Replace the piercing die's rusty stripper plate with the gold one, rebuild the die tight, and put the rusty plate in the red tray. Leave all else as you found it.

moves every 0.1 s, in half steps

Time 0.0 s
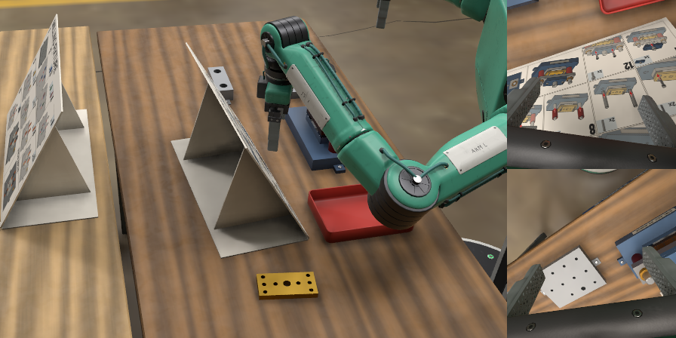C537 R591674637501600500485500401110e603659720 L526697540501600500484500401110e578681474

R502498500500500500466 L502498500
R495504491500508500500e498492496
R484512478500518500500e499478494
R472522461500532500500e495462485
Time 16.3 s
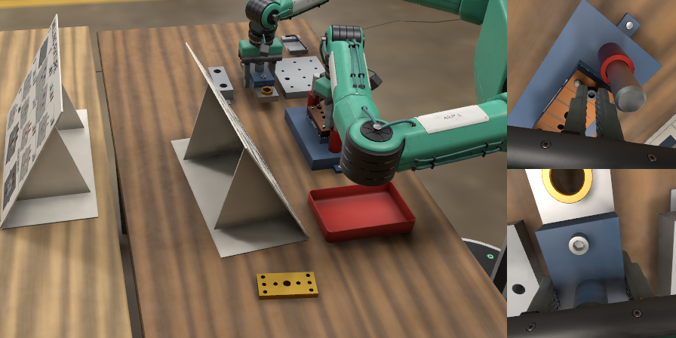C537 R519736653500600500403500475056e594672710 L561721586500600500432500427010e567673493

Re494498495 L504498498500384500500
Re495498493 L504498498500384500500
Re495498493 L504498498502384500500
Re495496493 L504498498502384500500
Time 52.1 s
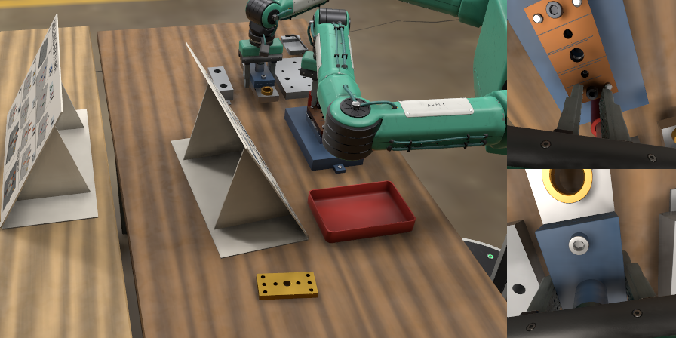C537 R519736653500600500403500475056e595672710 L556721607500600500408500539019e561674515

L504498498500616502500
L502498498500616500500e500500504
L502496498498616500500
L504496498500616502500
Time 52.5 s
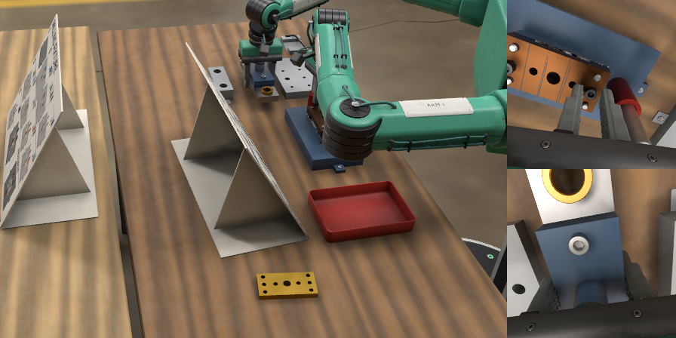C537 R519736653500600500403500475056e595672710 L556721607501600500467500595019e561674515

L504498498500600502480
L504498498500522500500
L504498498502438500500e500498500
L504498500502394500500
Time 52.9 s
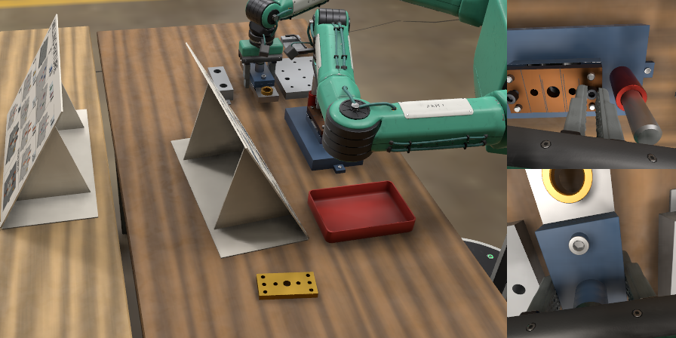C537 R519736653500600500403500475056e595672710 L556721607500600500487500599011e561675515

L504498500500384500500
L504498500500384500500
L504498498502384500500e500498502
L504498498502384500500
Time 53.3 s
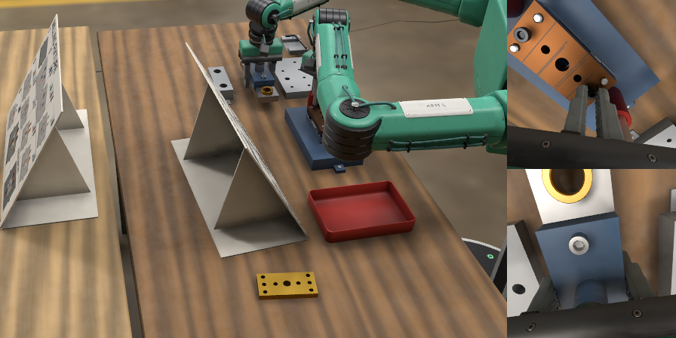C537 R519736653500600500403500475056e595672710 L556721607500600500418500557010e561674515

L504498498502384500500
L504498498500384500500
L506498499500384500500e498498502
L506498499502384500500
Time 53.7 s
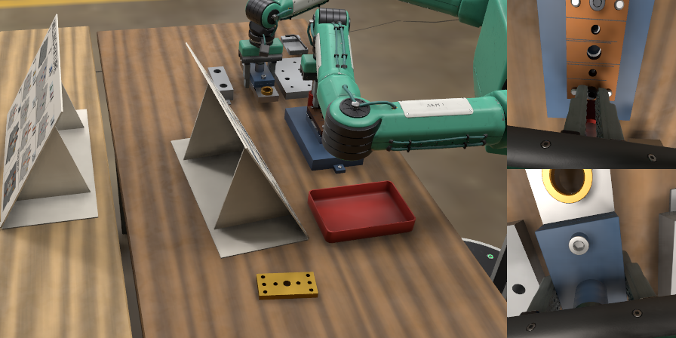C537 R519736653500600500403500475056e595672710 L556721607500600500403500477010e561674515

L506498499502384498500
L506498499502384498500
L506498499502384498500e500500502
L506498499502384498500
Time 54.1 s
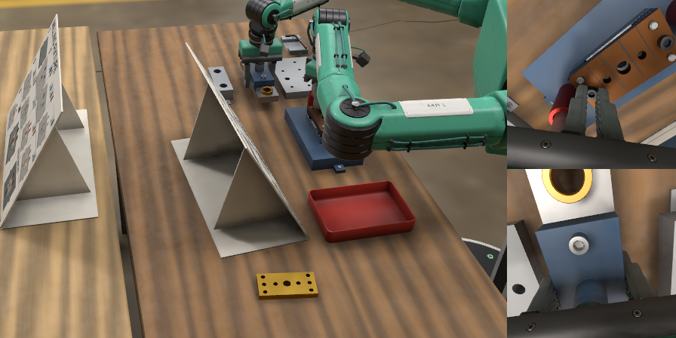C537 R519736653500600500403500475056e595672710 L556721607500600500452500412010e561674515

L508498499502384498500
L508498499502384498500
L508498501500386498500e498498504
L508498501502386498500
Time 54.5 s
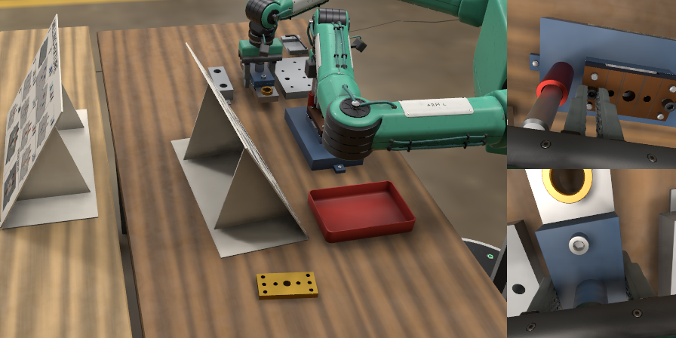C537 R519736653500600500403500475056e595672710 L556721607500600500533500405010e561674515

L508498501502392500500
L508498501502430500500
hold
hold
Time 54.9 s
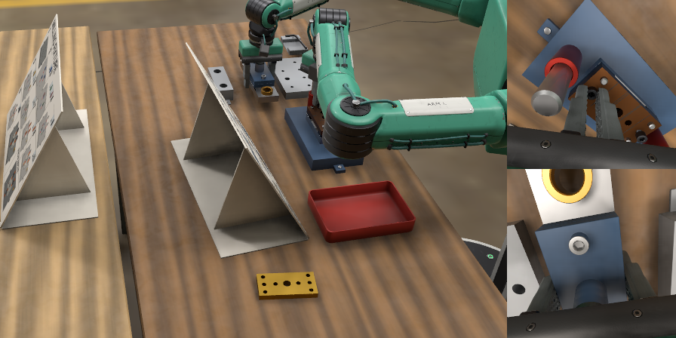C537 R519736653500600500403500475056e595672710 L556721607500600499575500434010e561673515

hold
L506498501500546500514
L506498501500594500509
L506498501500616500500e498500502
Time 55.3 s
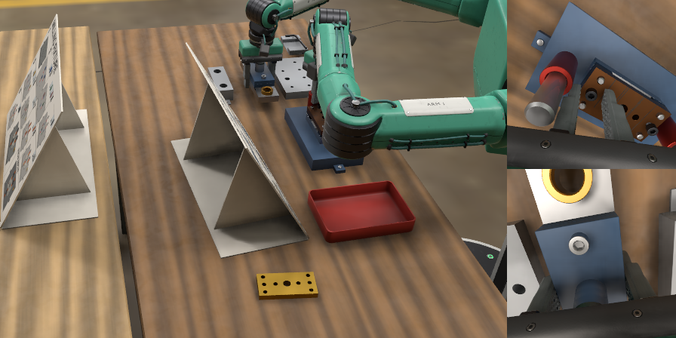C537 R519736653500600500403500475056e595672710 L556721607500600499551500414020e561674515

L504496498500616500500
L502496498500616500500
L502496498500616500500
L504496498500616500500
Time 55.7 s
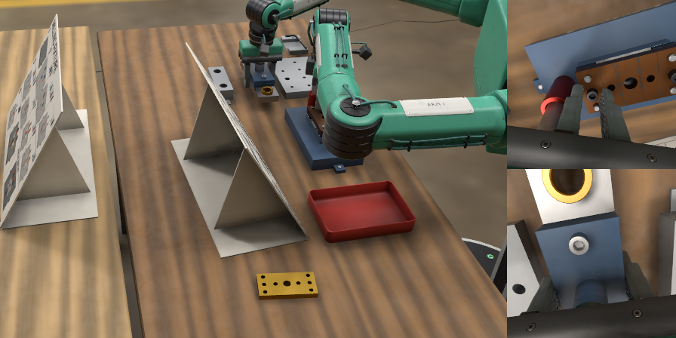C537 R519736653500600500403500475056e595672710 L556721607500600500470500405019e561674515

L504496498500616500500e498498502
L504498498500616502500
L502496498500616502500
L502496498500616502500
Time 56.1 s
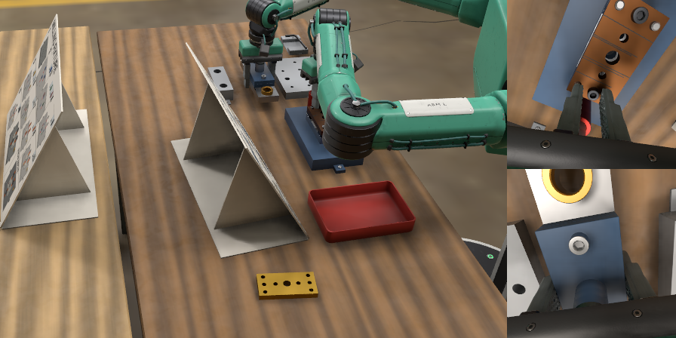C537 R519736653500600500403500475056e595672710 L556721607500600500409500458019e561674515

L504498498500616500500
L504498498498616500500e498498502
L504498496498616502500
L504496498500616502500
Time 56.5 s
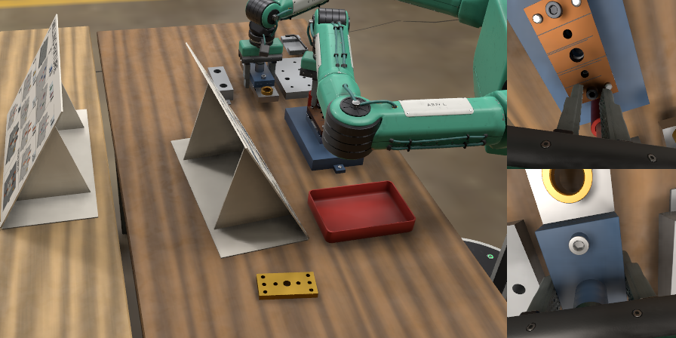C537 R519736653500600500403500475056e595672710 L556721607500600500408500540019e561674515

L504496498500616500500
L502496498500616500500
L502498498500616502500e500500500
L504498498500616502500
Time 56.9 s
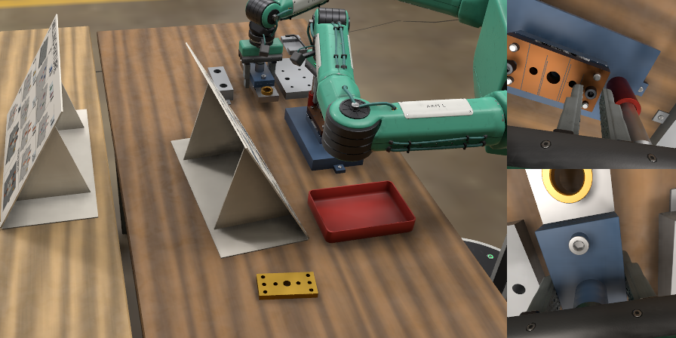C537 R519736653500600500403500475056e595672710 L556721607500600500468500595019e561675515

L504496496500600502480
L504498498500522500500
L502498498502438500500e500500500
L504498500502394500500
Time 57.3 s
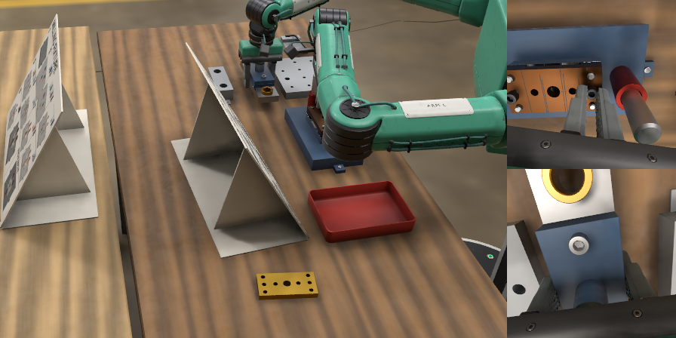C537 R519736653500600500403500475056e595672710 L556721607500600500488500599011e561675515

L504498500502382500500
L504498498500382500500
L504498498500382500500e500502504
L504498498502384500500
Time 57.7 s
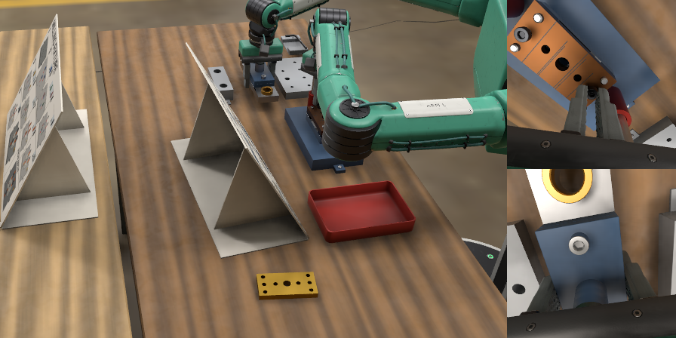C537 R519736653500600500403500475056e595672710 L556721607500600500418500557010e561675515

L504498498502384500500e500498502
L504498498502384498500
L504498498500384498500
L506498499500384498500e498500500
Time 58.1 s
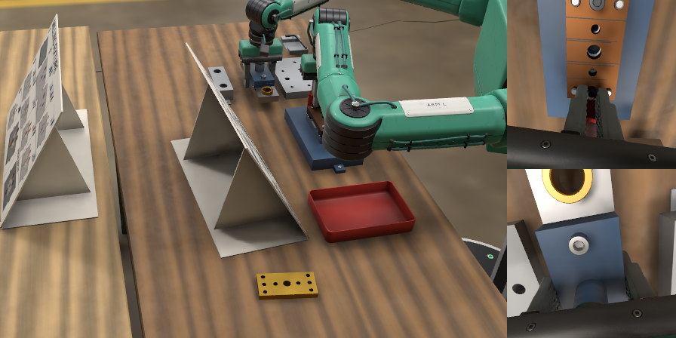C537 R519736653500600500403500475056e595672710 L556721607500600500403500477010e561675515

L506498499500384500500
L506498499502384500500
L506498499502384500500
L508498499502384498500e500502500
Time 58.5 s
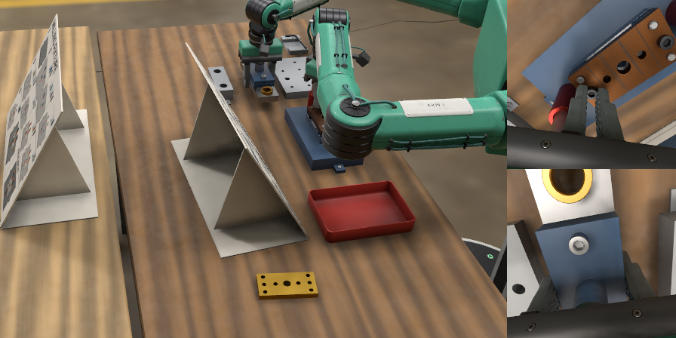C537 R519736653500600500403500475056e595672710 L556720607499600500443499418010e561674515

L508498499502386498500e500498502
L508498499502386498500e500500502
L508498501502384498500e500504502
L508498501502384498500e500506502
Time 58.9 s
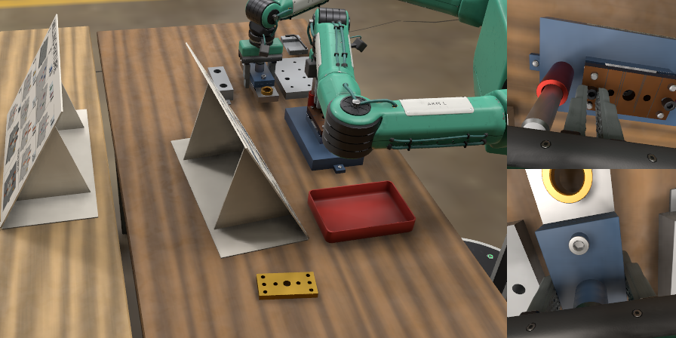C537 R519736653500600500403500475056e595672710 L556720607500600499533500405010e561673515

L508498501502384500500e500506504
L508500501502386500500e498504502
L508500501502392498500e500502502
L508500503502430498500
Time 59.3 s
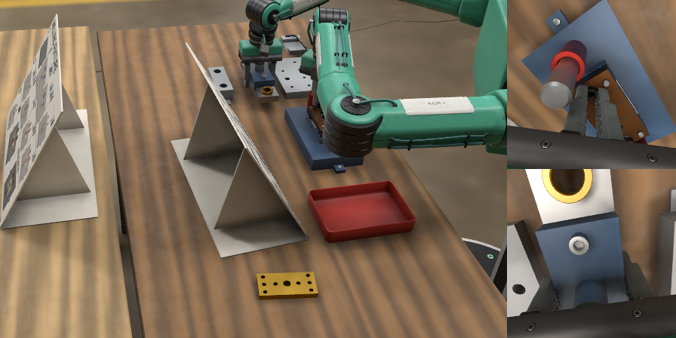C537 R519736653500600500403500475056e595672710 L556720607500600499591500459010e561673515

hold
L506500503502496500500
hold
hold
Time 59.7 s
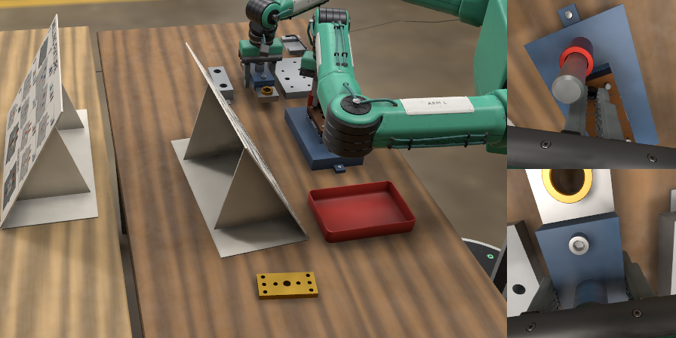C537 R519736653500600500403500475056e595672710 L556720607500600499596500471010e561673515

L506500503502548500514
L506500503502594500509
L506498501500616500500
L504496498500614500500
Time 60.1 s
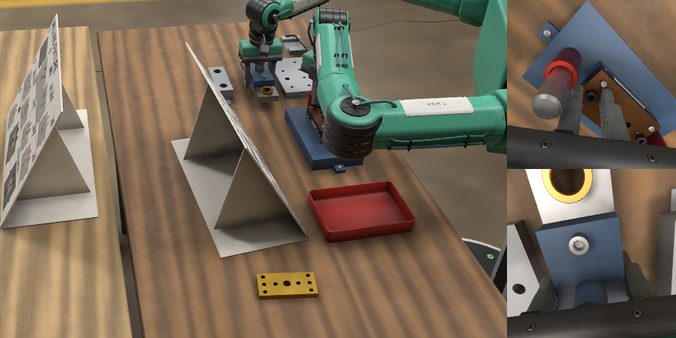C537 R519736653500600500403500475056e595672710 L556721607500600500575500434019e561674515

L502496498500614500500e498498500
L502496498500614500500
L504496498500614502500
L504496498500616502500
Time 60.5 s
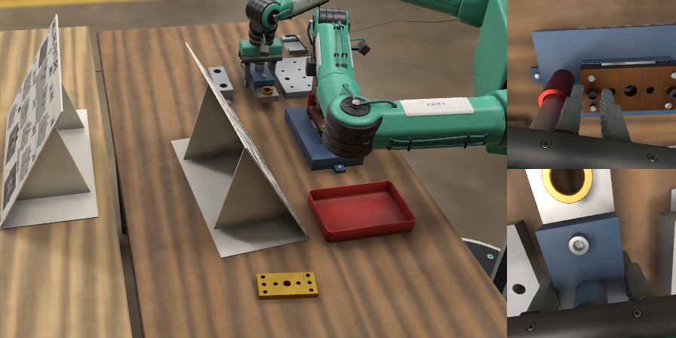C537 R519736653500600500403500475056e595672710 L556721607500600500502500400019e561674515

L504498498500616500500
L502498498500614500500e500500504
L504498498500614500500
L504496496500614502500
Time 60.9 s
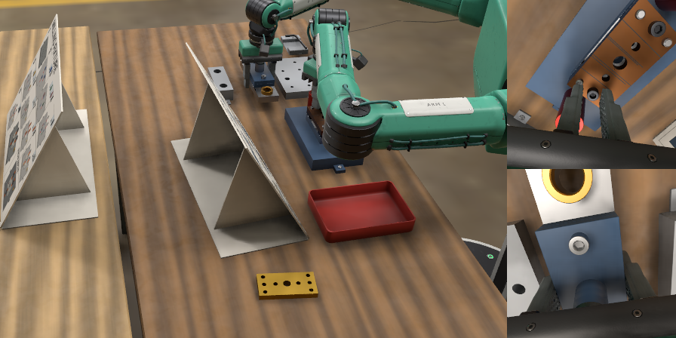C537 R519736653500600500403500475056e595672710 L556721607500600500421500439019e561674515

L504496496500614502500
L502496498500614502500e500502504
L502498498498616502500
L504498498498616502500
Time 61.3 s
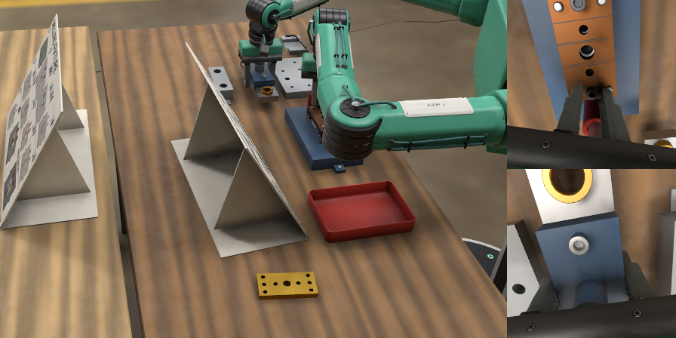C537 R519736653500600500403500475056e595672710 L556721607500600500401500516019e561674515

L504498498500614500500e500502504
L504496498500614500500
L502496496500614500500
L504498498500614502500
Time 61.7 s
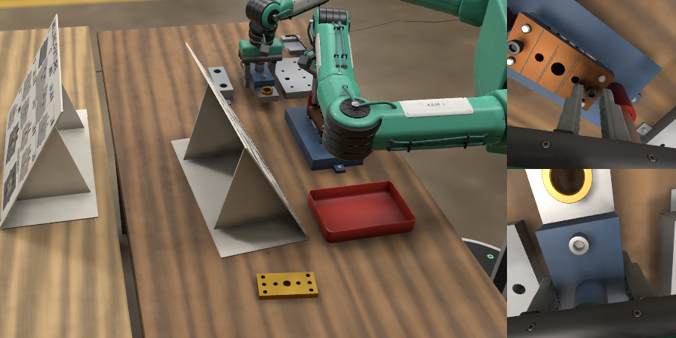C537 R519736653500600500403500475056e595672710 L556721607500600500445500584019e561675515

L504498498500614502500e500502504
L504498498500616502500
L502496498500616500500
L504496498500614500500e500502502
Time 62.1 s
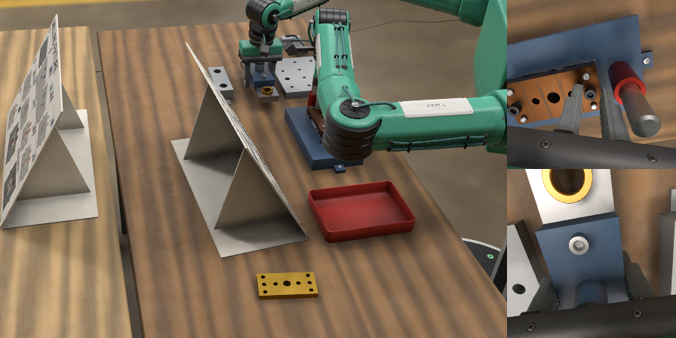C537 R519736653500600500403500475056e595672710 L556721607500600500525500597019e561675515

L504496498500614500500
L504498498500600502480
L504498496500522502500
L504498498502438500500e500498502
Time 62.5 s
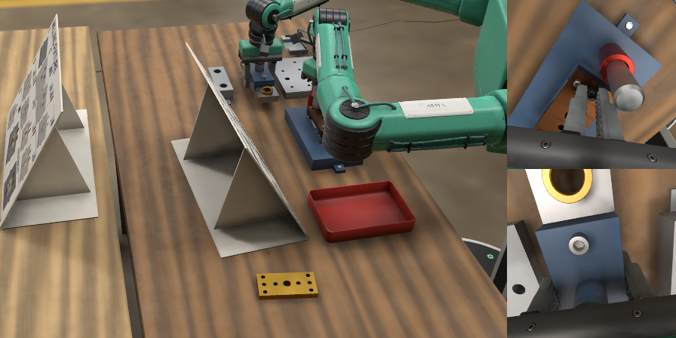C537 R519736653500600500403500475056e595672710 L556721607500600500573500568011e561675515

L506498501502394498500
L506498501502384500500
L506498501500382500500e498498502
L506498501502380500500
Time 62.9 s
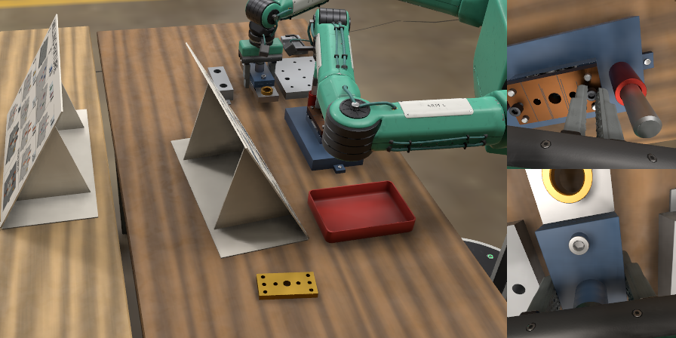C537 R519736653500600500403500475056e595672710 L556721607500600500504500600010e561674515

L506498501502382498500
L506498501502382498500
L506498501502382500500
L506498501502382500500e500500502
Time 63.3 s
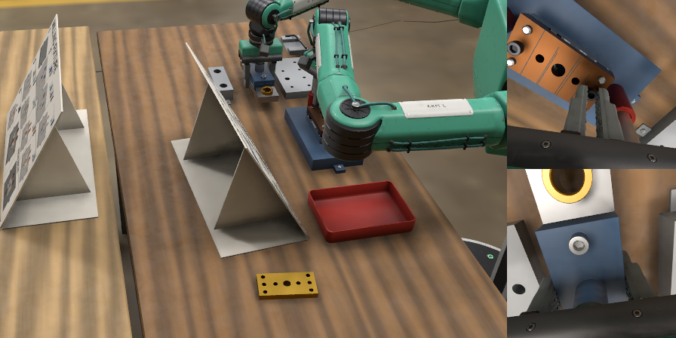C537 R519736653500600500403500475056e595672710 L556721607500600500429500570010e561675515

L506498501502382498500
L506498501502382498500
L506498501502382500500e500504504
L506498501502382500500
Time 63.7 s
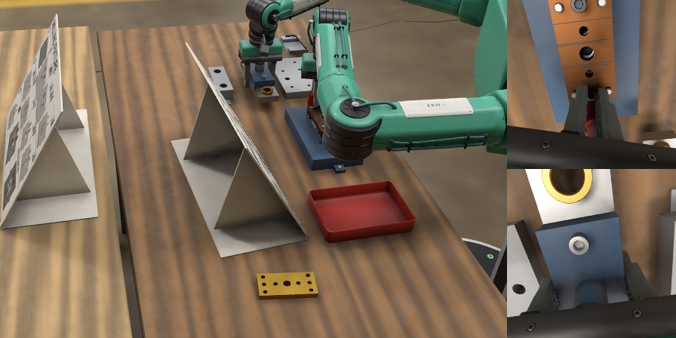C537 R519736653500600500403500475056e595672710 L556721607500600500400500494010e561674515

L506498501502382500500e498498500
L506498501502382498500
L506498501502382498500
L506498501502382500500
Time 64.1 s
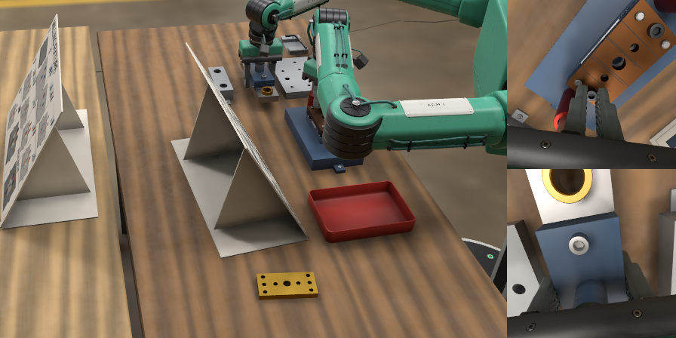C537 R519736653500600500403500475056e595672710 L556720607500600499437500422010e561674515

L506498501502382500500e500502504
L506498501502382500500
L506498501502382498500
L506498501502382498500e498498500
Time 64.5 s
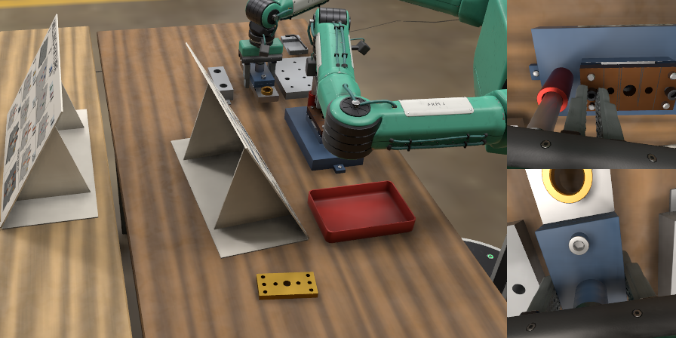C537 R519736653500600500403500475056e595672710 L556720607500600499515499401010e561674515

L506498501502382500500
L506498501502382500500
L506498501502382500500
L506500501502390500500
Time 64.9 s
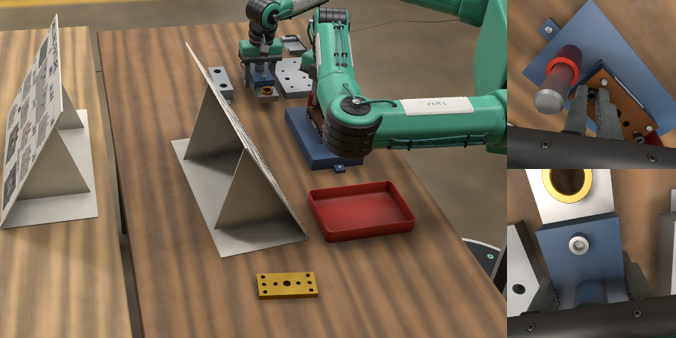C537 R519736653500600500403500475056e595672710 L556720607500600499584500445010e561673515

L506500501502430500500
L506500501502472500500
hold
hold
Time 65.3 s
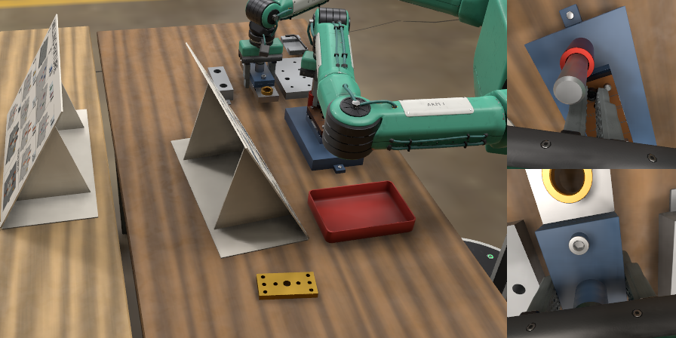C537 R519736653500600500403500475056e595672710 L556720607500600500596500473010e561674515

L506500501500544500514e498498500
L506500501500590500509
L504498500500612500500
L502496498500614500500
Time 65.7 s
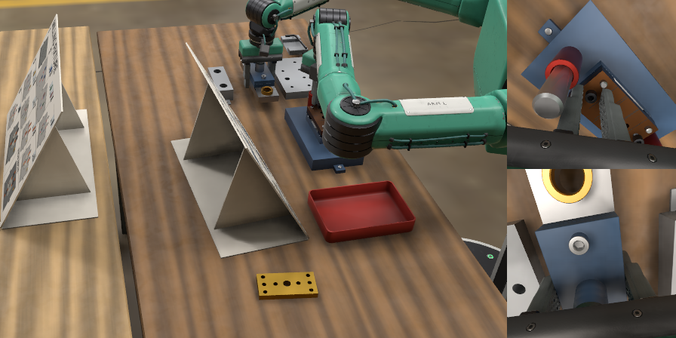C537 R519736653500600500403500475056e595672710 L556721607500600499571500430019e560674515

L502496498500616500500e500504502
L504496498500616500500
L504496498500614500500
L504498496500614500500e500502502
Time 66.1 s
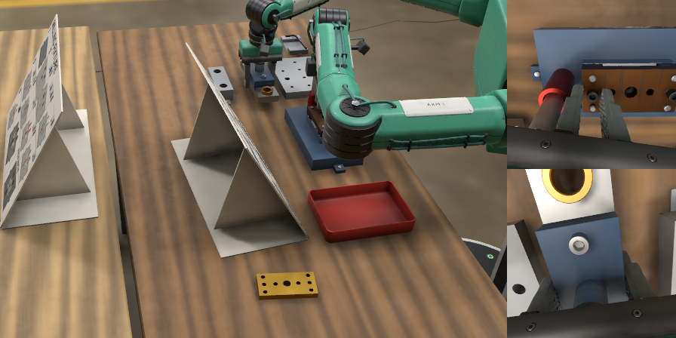C537 R519736653500600500403500475056e595672710 L556721607500600500496500400019e561674515

L504498496500614502500
L504496498500614502500
L504496498500614500500e500502504
L502498498500616500500
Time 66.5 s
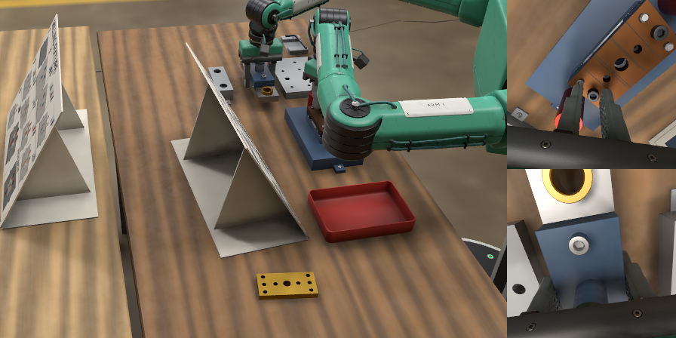C537 R519736653500600500403500475056e595672710 L556721607500600500424500435019e561674515

L502498498500616500500
L504496498500614502500
L504496498500614502500e500500504
L504498496500614502500
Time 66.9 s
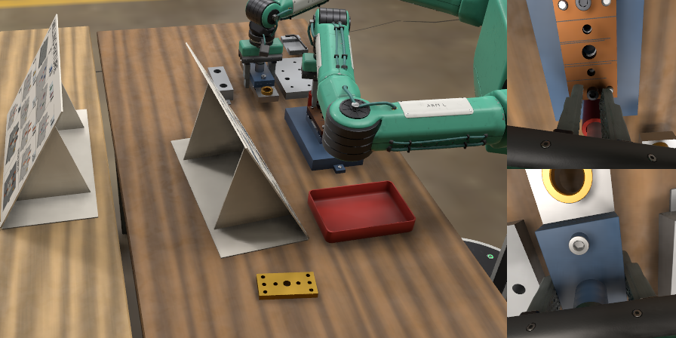C537 R519736653500600500403500475056e595672710 L556721607500600500401500512019e561675515

L502498496500614500500
L504498498500614500500
L504496498500614502500e499500506
L504496498500616502500
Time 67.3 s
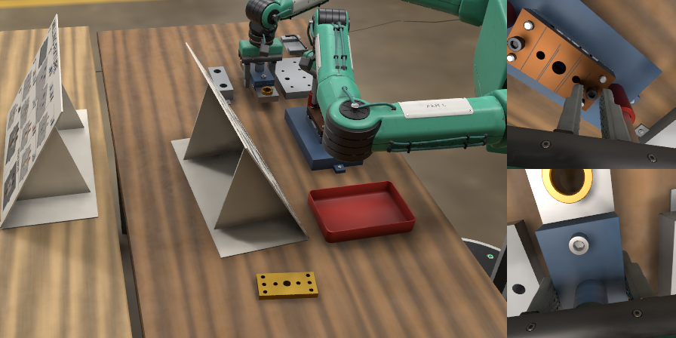C537 R519736653500600500403500475056e595672710 L556721607500600500442500581019e561675515

L502496498500616502500
L502498498500614502500e500502504
L504498498500614502500
L504496498500614500500
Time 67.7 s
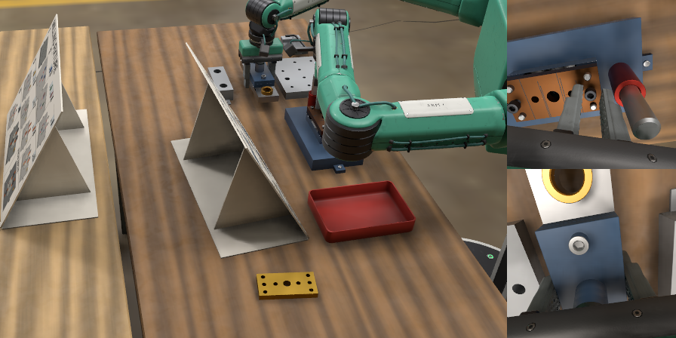C537 R519736653500600500403500475056e595672710 L556721607500600500520500598019e561675515

L504496498500614500500e500502504
L504498498500600502480
L504498498500524502500
L506498501502440500500e500502504
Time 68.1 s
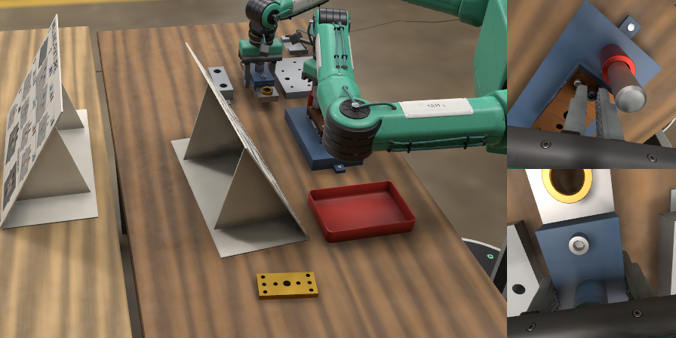C537 R519736653500600500403500475056e595672710 L556721607500600500571500571011e561675515

L506498501500394498500
L506498501502384498500
L506498501502382500500e500502504
L506498501502382500500
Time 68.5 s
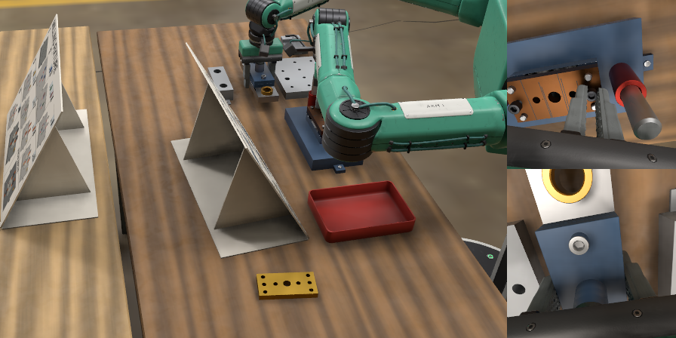C537 R519736653500600500403500475056e595672710 L556721607500600500500500600011e561675515

L506498501502382500500e500500504
L506498501502384500500
L506498501502384498500
L506498501502382498500e500502504
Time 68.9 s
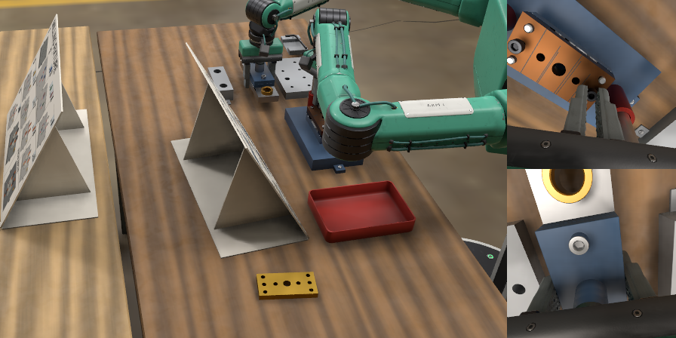C537 R519736653500600500403500475056e595672710 L556721607500600500427500568011e561675515

L506498501502382500500
L506498501502384500500
L506498501502384498500e500502504
L506498501502382498500
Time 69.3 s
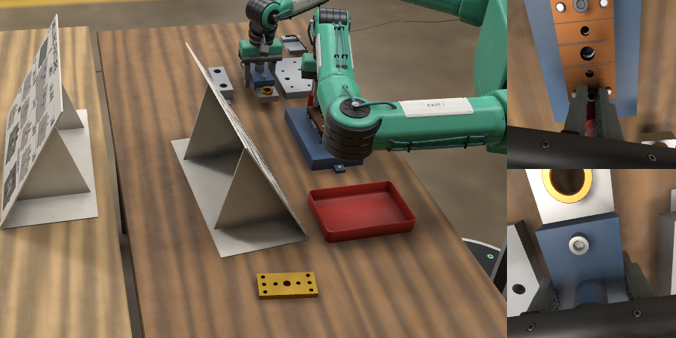C537 R519736653500600500403500475056e595672710 L556720607500600500400500492011e561674515

L506498501502382500500
L506498501502382500500e498502500
L506498501502384498500
L506498501502384498500
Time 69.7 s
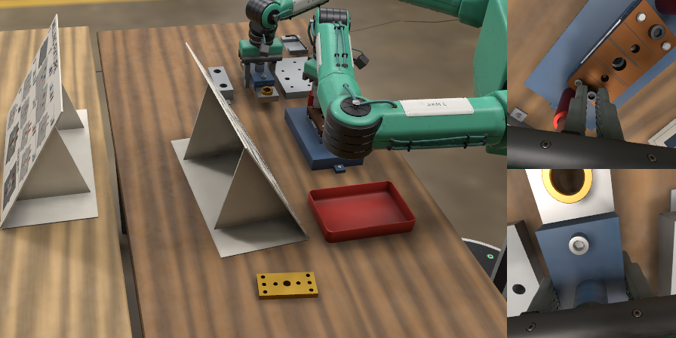C537 R519736653500600500403500475056e595672710 L556720607500600499438499421011e561674515

L506498501502382500500
L506498501502382500500e500500504
L506498501502384500500
L506500501502384500500
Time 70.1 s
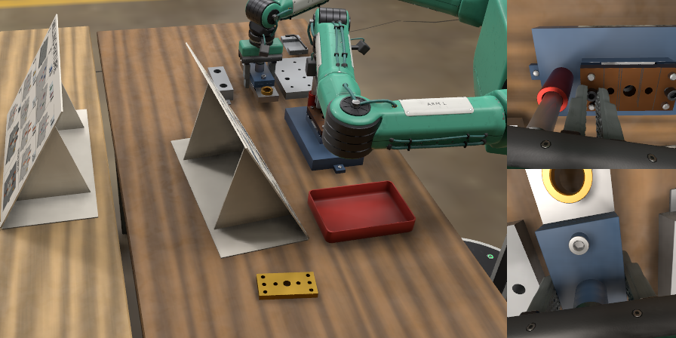C537 R519736653500600500403500475056e595672710 L556720607500600499516499401011e561673515

L506500501502382500500e498500500
L506500501502382500500
L506500501502384500500
L506500501502392500500
